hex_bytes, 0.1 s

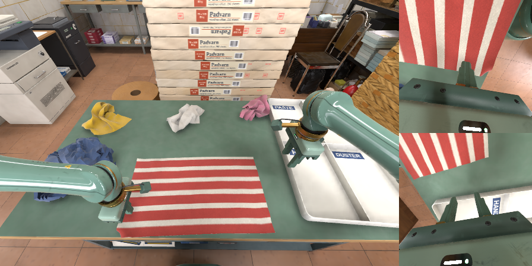R 294 450 297, 0 100 0, 1 0 100, 40. L -228 556 167, 0 100 0, -2 0 -100, 0. Base. Head 0 48. Camera 1408, 0 74 67, 100 0 0

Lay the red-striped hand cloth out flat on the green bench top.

800800800800800800A1E8077FC84A800800800FFF800800800800800
